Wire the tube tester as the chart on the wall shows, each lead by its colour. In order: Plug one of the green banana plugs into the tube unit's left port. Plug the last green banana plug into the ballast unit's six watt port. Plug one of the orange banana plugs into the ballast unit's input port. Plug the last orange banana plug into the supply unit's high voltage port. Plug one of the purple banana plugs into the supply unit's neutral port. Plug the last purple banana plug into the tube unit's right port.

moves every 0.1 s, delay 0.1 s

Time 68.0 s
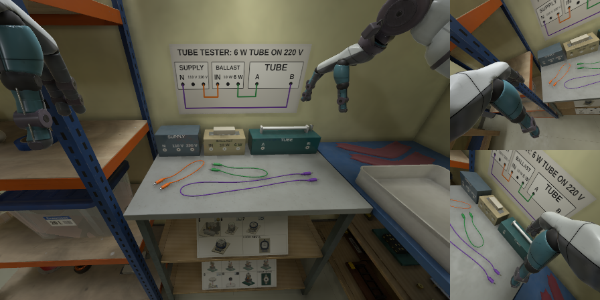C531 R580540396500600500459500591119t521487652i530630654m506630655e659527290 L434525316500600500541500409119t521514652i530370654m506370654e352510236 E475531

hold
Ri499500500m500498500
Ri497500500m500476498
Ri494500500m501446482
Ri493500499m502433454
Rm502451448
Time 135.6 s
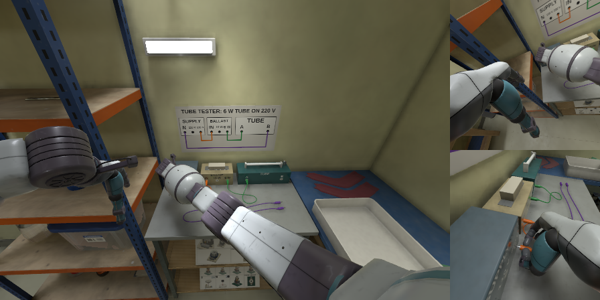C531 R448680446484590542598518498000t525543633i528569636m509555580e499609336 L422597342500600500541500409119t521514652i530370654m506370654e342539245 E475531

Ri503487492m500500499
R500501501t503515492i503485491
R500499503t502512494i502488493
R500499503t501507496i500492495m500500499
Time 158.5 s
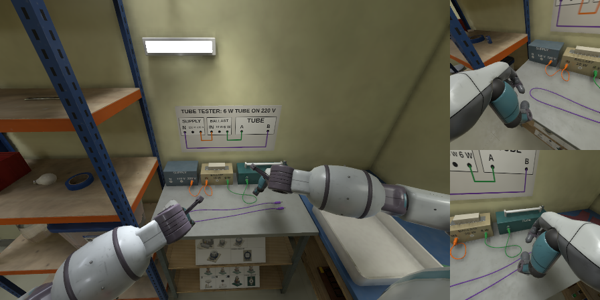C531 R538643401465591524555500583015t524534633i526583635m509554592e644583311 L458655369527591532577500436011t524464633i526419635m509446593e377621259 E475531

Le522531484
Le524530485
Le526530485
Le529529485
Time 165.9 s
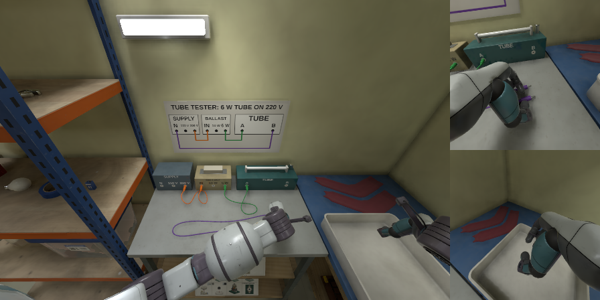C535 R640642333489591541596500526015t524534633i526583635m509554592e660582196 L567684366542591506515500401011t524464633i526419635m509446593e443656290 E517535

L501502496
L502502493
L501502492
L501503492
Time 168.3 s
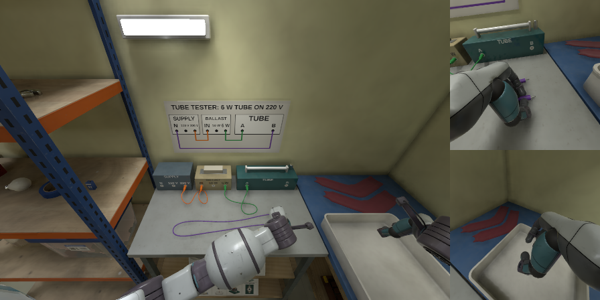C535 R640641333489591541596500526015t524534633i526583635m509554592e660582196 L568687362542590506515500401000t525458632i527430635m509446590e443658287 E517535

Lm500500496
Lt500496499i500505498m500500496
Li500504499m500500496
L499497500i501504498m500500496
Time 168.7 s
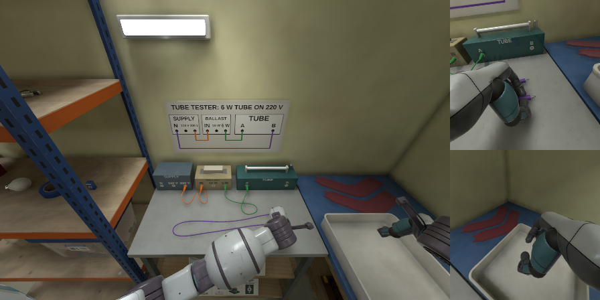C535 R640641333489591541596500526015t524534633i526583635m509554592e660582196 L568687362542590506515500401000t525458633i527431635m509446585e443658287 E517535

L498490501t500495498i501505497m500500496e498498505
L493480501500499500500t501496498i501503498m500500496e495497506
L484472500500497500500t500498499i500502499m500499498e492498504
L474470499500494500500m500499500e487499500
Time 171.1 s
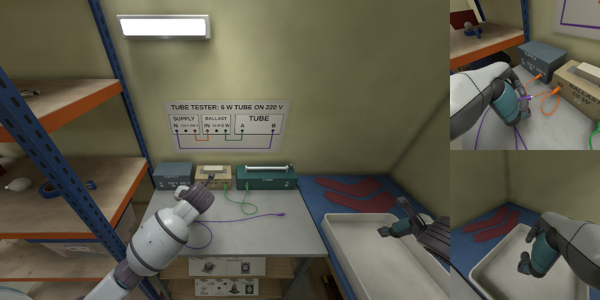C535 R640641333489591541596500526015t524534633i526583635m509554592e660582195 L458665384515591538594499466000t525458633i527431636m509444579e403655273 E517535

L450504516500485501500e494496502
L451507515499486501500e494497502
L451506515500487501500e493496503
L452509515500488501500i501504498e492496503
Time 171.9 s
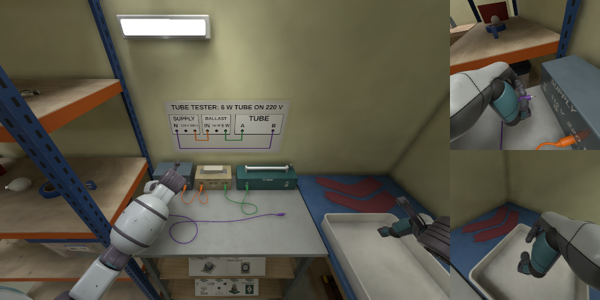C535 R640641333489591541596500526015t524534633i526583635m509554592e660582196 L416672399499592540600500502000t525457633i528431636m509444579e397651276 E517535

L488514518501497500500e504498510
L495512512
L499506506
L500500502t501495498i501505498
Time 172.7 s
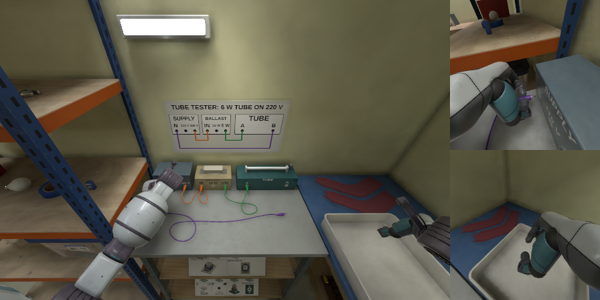C535 R640641333489591541596500526015t524534633i526583635m509554592e660582196 L411678405498591541600500506000t525457633i527430636m509445580e398650280 E517535

L501500501
L500500503
L500501504
L501501504
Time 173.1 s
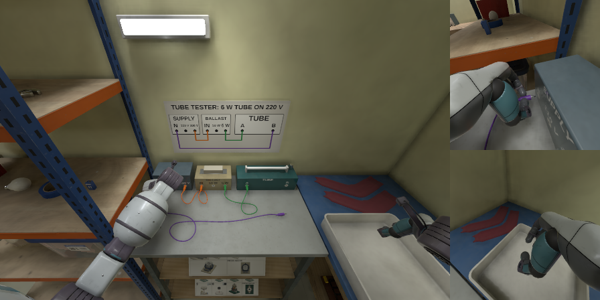C535 R640641333489591541596500526015t524534633i526583635m509554592e660582196 L411678406498591541600500506000t525457633i527430636m509445583e399650280 E517535

L501501504
L501500504
L501499504500499500500
L501499505500497500500
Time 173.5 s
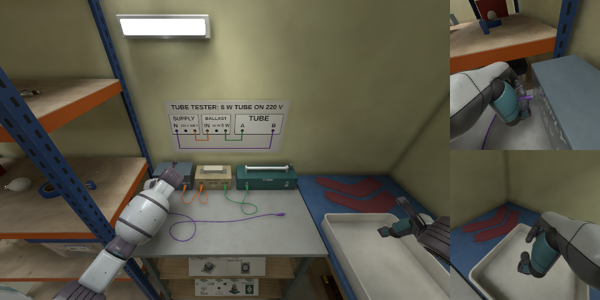C535 R640641333489591541596500526015t524534633i526583635m509554592e660582196 L411678408498591540600500506000t525457633i527430636m509445583e400650282 E517535

L501500505500496500500t500497498i500503498
hold
L500500501
Lt501496498i501504498m500500499
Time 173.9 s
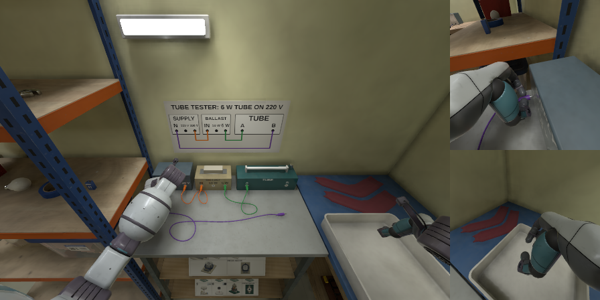C535 R640641333489591541596500526015t524534633i526583635m509554592e660582195 L412678409496591540600500510000t525457633i527430636m509445583e402650284 E517535

Li501505498m500500498
Lt501495498m500499497
L500501501t501493497i501507496
L500501502t502490496i502510495
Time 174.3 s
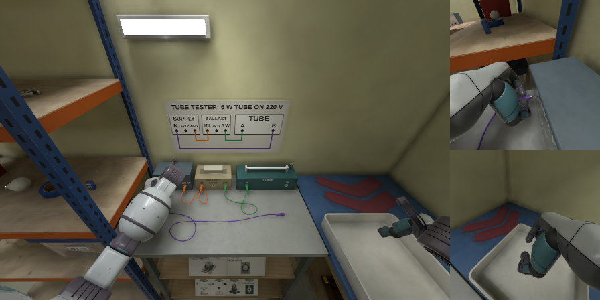C535 R640641333489591541596500526015t524534633i526583635m509554592e660582196 L412678409496591540600500510000t525457633i527430636m509445581e402650284 E517535

L500500503t502488495i503512494m500500499
L500500504t502487494i503513493
L500500504t502485493i502515491m500500499
Lt502484492i501517490
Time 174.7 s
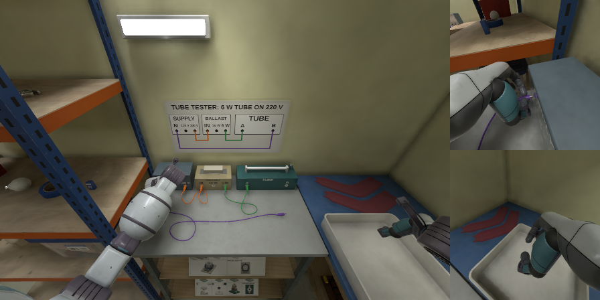C535 R640641333489591541596500526015t524534633i526583635m509554592e660582196 L412678410496591540599500510000t525456633i530430637m509444579e402650285 E517535

Li500517489
hold
Lt505485492
L500501500t505486493i503515491m500500499
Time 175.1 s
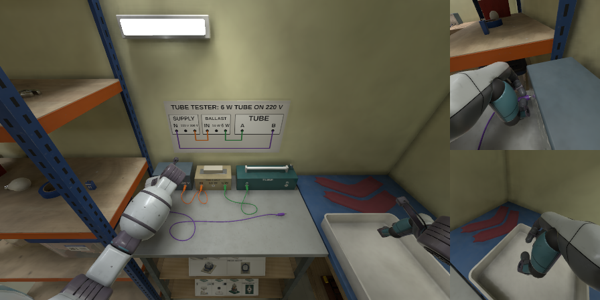C535 R640641333489591541596500526015t524534633i526583635m509554592e660582195 L412678411496591540600500510000t523456633i527430637m509444579e402650285 E517535

L499501502t505485492i503516490
L499501504i504517489
L500501507
L501501509
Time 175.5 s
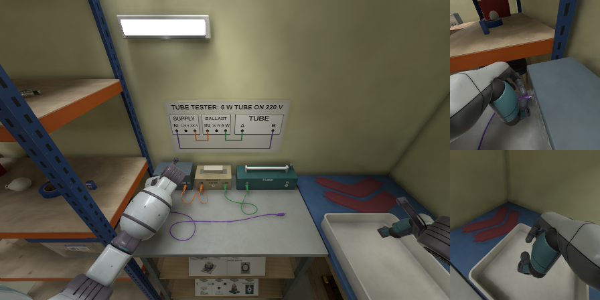C535 R640641333489591541596500526015t524534633i526583635m509554592e660582196 L411678412496591540600500510000t523456633i528430637m509444578e403650286 E517535

L500501508
L500501501
hold
hold
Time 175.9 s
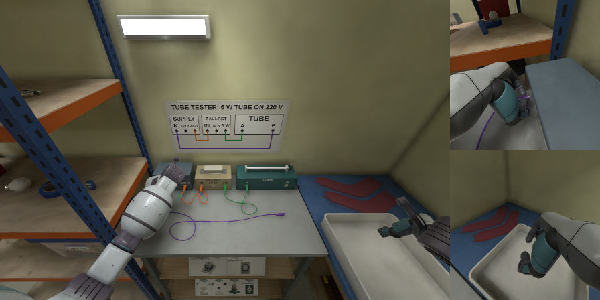C535 R640641333489591541596500526015t524534633i526583635m509554592e660582196 L412678412496591541600500510000t524456633i527431636m509444578e403650286 E517535

hold
L500501501
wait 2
L500501500
L499502499
L499502498
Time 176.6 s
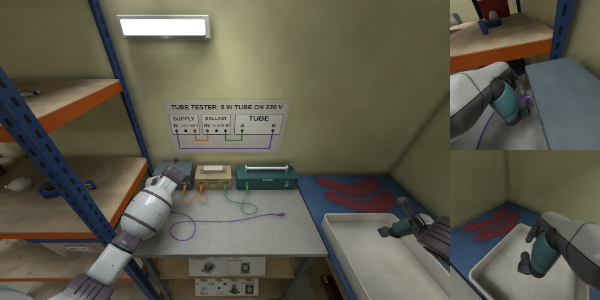C535 R640641333489591541596500526015t524534633i526583635m509554592e660582196 L412678412496591540600500510000t524456633i527431636m509444578e403650286 E517535

hold
L500501499
hold
L500500500
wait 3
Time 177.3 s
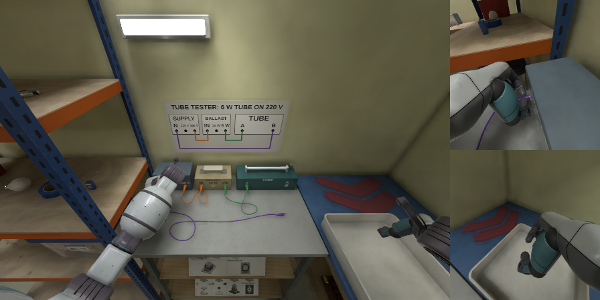C535 R640641333489591541596500526015t524534633i526583635m509554592e660582196 L412678411496591540600500510000t524456633i527431636m509444578e403650286 E517535

L500500500
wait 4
Lt502492496i502508495
Lt500501500i500501500
Li500499500
Lt500501500
Lt500501500i500498500
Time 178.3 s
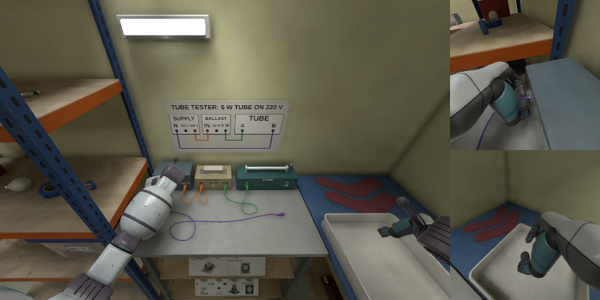C535 R640641333489591541596500526015t524534633i526583635m509554592e660582196 L411678412496591540600500510000t524457633i527431636m509444578e403650286 E517535

Lt500502500
Lt500506501i499495500m500500501
Lt500508500i498489499m500501507
Lt500505500
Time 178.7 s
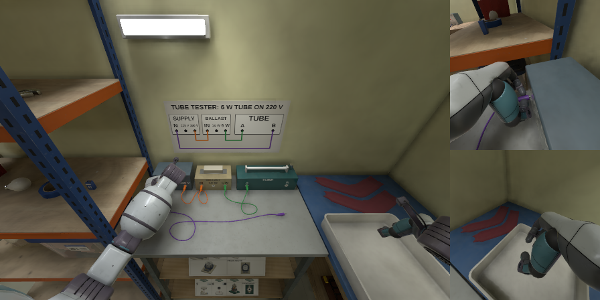C535 R640641333489591541596500526015t524534633i526583635m509554592e660582195 L412678411496591540600500510005t524461633i527427636m509444579e403650286 E517535

Lt500501500i499495499m500500507
Lt500498500i500501500m500500507
Lm500500507
L500501499
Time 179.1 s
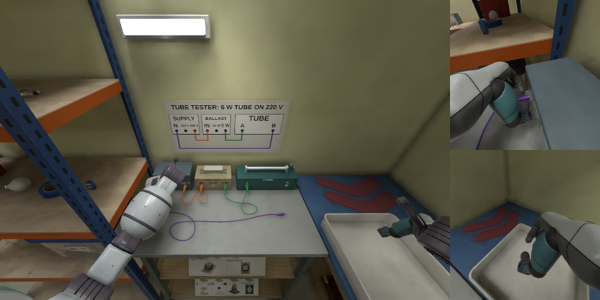C535 R640641333489591541596500526015t524534633i526583635m509554592e660582196 L412678412496591540600500510010t524463633i526420635m509445589e403650286 E517535

L500502496m500500503
L500502495
L499502496
L499502498
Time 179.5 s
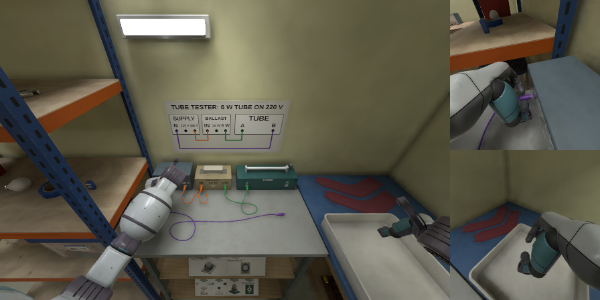C535 R640641333489591541596500526015t524534633i526583635m509554592e660582196 L412679410496591540600500510009t524462633i526421636m509446593e403650285 E517535

hold
L500501500i500502499
Lt500496500i501505500
Li501505500
Li501505500
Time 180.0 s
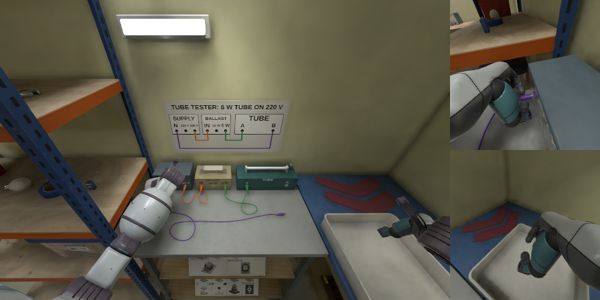C535 R640641333489591541596500526015t524534633i526583635m509554592e660582195 L411679410496591540600500510007t524462633i526423635m509446593e403651284 E517535

Lt500497500i500505500
Li500505500
Lt500502500i500502500
Lt501496498i501505497m500500499
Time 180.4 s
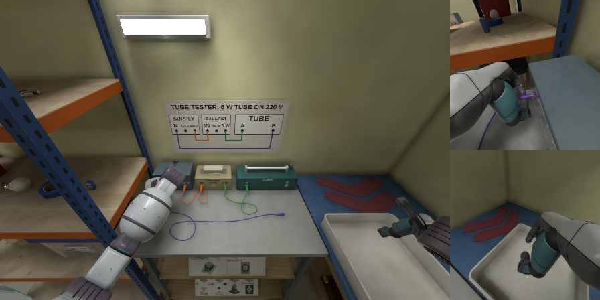C535 R640641333489591541596500526015t524534633i526583635m509554592e660582196 L411679410496591540600500510001t524458633i527428636m509446593e403651284 E517535

Lt501489495i502510494m500501496
Lt502484492i503514491
Lm500500496
Lt502485493i503515492m500500496
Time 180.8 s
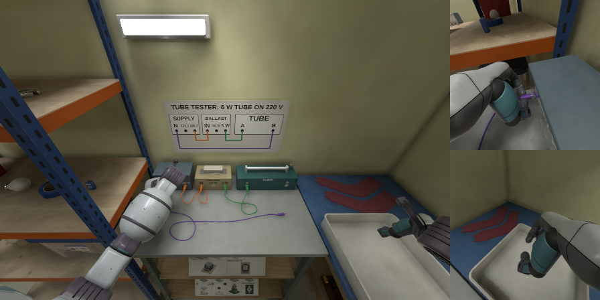C535 R640641333489591541596500526015t524534633i526583635m509554592e660582195 L411679410496591540600500510000t524457632i527430634m509446590e403651284 E517535

Lm500500496
Lm500500496
Lm500500496
hold
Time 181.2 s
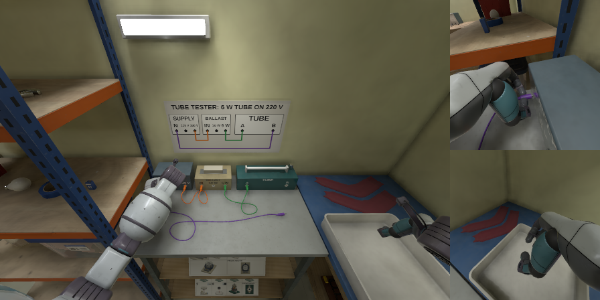C535 R640641333489591541596500526015t524534633i526583635m509554592e660582196 L411679410496591540599500510000t524457632i528430635m509446585e403651284 E517535

L500500501m500500496
L500500503
L501500505
L501500506m500498498
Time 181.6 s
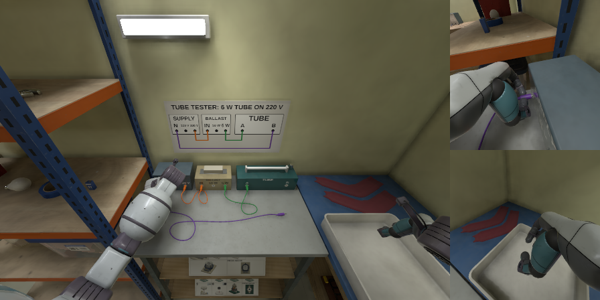C535 R640641333489591541596500526015t524534633i526583635m509554592e660582196 L411679410496591540599500510000t524456632i528430635m509446580e403650284 E517535

L501500507
L501500508
L501500509
L501500508
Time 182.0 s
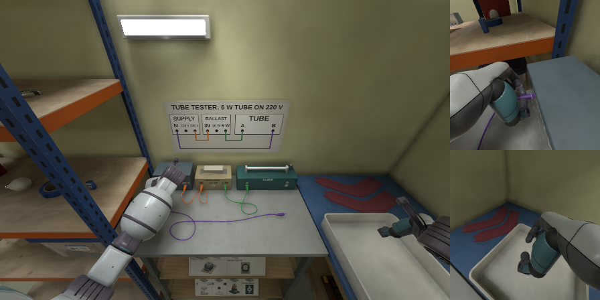C535 R640641333489591541596500526015t524534633i526583635m509554592e660582196 L411679412496591540599500510000t523456632i528430635m509444578e404650286 E517535

L501500509
L501501510
L500501501500500500500
hold
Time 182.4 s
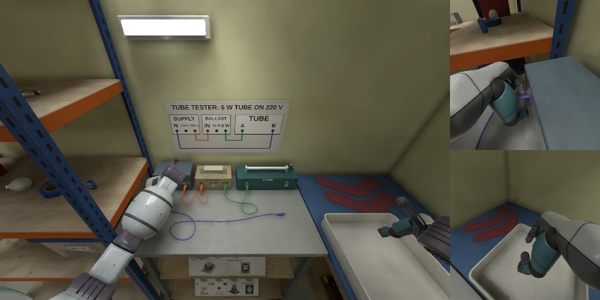C535 R640641333489591541596500526015t524534633i526583635m509554592e660582196 L411679413496591541599500510000t520456631i528430635m509444578e404650287 E517535

hold
L501501502
hold
hold
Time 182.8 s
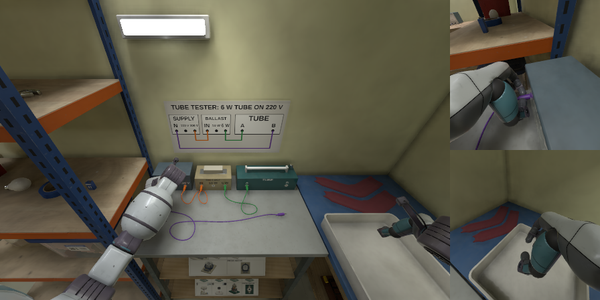C535 R640641333489591541596500526015t524534633i526583635m509554592e660582196 L411679412496591541599500511000t521456632i528430635m509444578e404650286 E517535

hold
L501501501500501500500
L501501499
hold
hold
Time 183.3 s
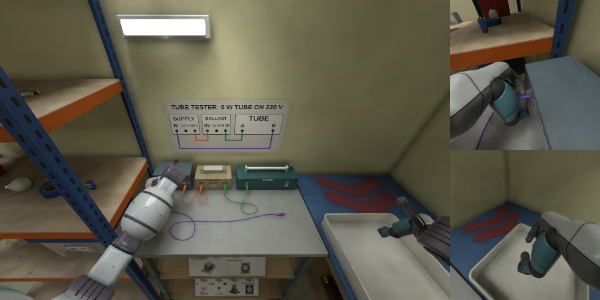C535 R640641333489591541596500526015t524534633i526583635m509554592e660582196 L411679412496591541600500510000t522456632i528430635m509444578e404650285 E517535

Lt503489495i502511494
L500500499t501496498i501504498
Lt500501500i499500500
Li499500500
Lt500501500i500499500
hold
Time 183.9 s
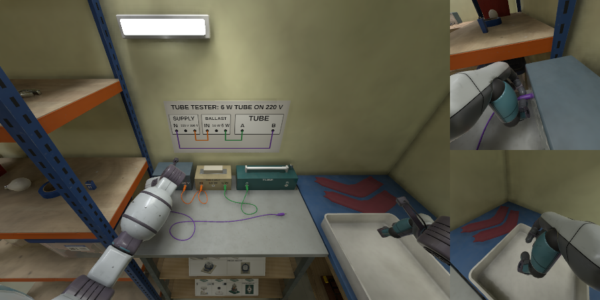C535 R640641333489591541596500526015t524534633i526583635m509554592e660582195 L411679411496591541600500510001t522458632i527429635m509444578e404650285 E517535

Lt500503500i500497500
Lt501508502i499491500m500501504
Lt502511501i498488499m500502508
Lt501506501i498492500m500502509
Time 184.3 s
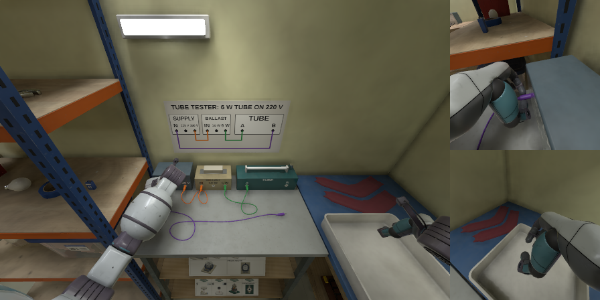C535 R640641333489591541596500526015t524534633i526583635m509554592e660582195 L411679411496591541600500510009t523463633i527423635m509445580e404651285 E517535

Lt501501500i499497500m500501509
Lm500500506
Lm500499504
Lm500499502
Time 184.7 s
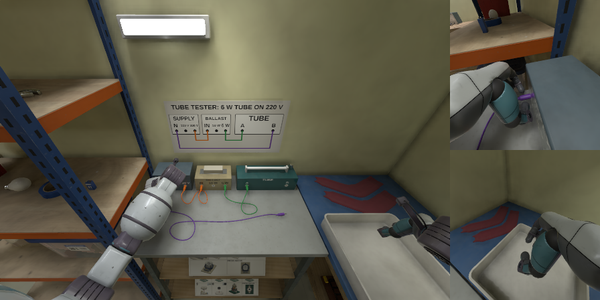C535 R640641333489591541596500526015t524534633i526583635m509554592e660582196 L411679411496591541600500510014t524466633i526417635m509446591e404651285 E517535

hold
L500499500
L500496498t500499500i500501500m500500501
L501486492
L503477484t501495498i501505498m500500498
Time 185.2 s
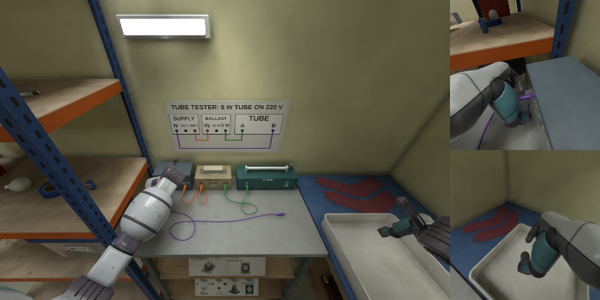C535 R640641333489591541596500526015t524534633i526583635m509554592e660582195 L411678411496591541600500510014t524466633i526418635m509445592e403651285 E517535

L506473473500503500500t500500499i500501500m499500500e487501485
L512475466499506500500t500496499i500504499m500500498e483501479
L526482470499508500500t500502501i500499501m500500501e492503483
L540490479500510500500t500499500i500501500e502505490
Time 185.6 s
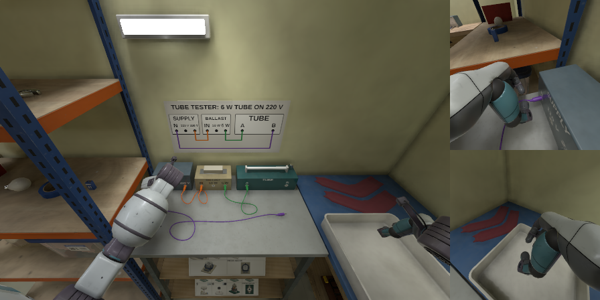C535 R640641333489591541596500526015t524534633i526583635m509554592e660582195 L414668400498591541600500505010t524464632i526420634m508445592e398651279 E517535

L549498485499512501500t500501501i500498501e507506494
L552500488499513500500m500500501e509505497
L552500491500514500500e509504498
L550500492500516499500t500501500e508504499
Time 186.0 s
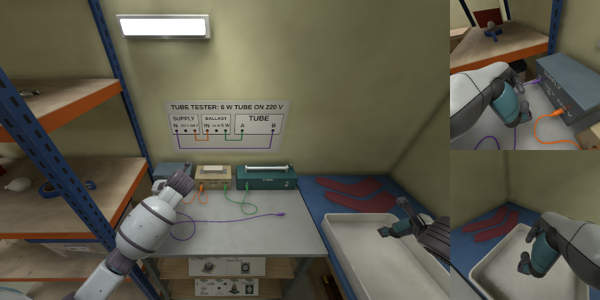C535 R640641333489591541596500526015t524534633i526583635m509554592e660582195 L434665393504591541599500488010t524463633i526420635m509445592e400653275 E517535

L550499493500517499500e507503501
L552499494500517499500e508502503
L552498493500517499500e508501504
L552498492500518499500e508501504
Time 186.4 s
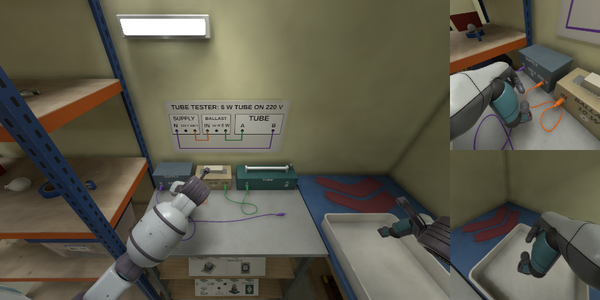C535 R640641333489591541597500526015t524534633i526583635m509554592e660582196 L457665389514591539594500465011t524464633i526419635m509445593e404654276 E517535

L553499492500518499500e509501506
L554499494500518499500e510501508
L554500495500519499500e512501509
L554502494500519499500e512501508
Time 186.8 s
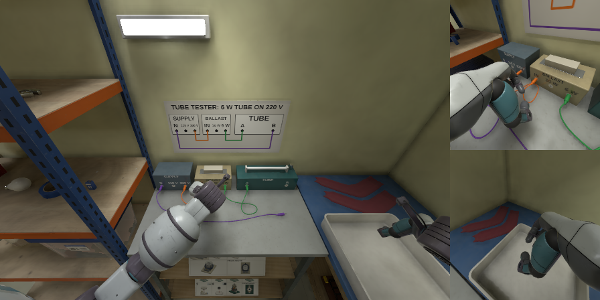C535 R640641333489591541597500526015t524534633i526583635m509554592e660582196 L480664386524591534581500442011t524464633i526419635m509445593e409655279 E517535

L554503495500519499500e512500509
L553503495500518499500e513499510
L553504495500518498500e514500510
L553505494500518498500e516500510
